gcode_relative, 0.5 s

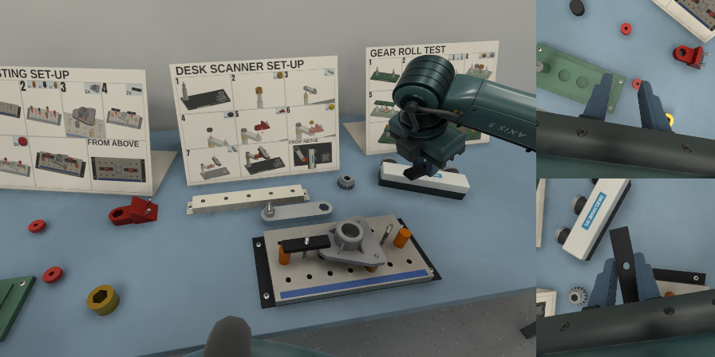R 468 -365 158, 16 -49 -86, -95 -33 0, 22. L 377 420 233, 49 10 -87, 20 -98 0, 32. Base. Camera 112 -10 483, 73 -9 -67, -12 -99 0

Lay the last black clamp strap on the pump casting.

T1 G91 G1 X-66.8 Y72.7 Z-23.5 A0.3 B-0.2 C-13.5 S0.0
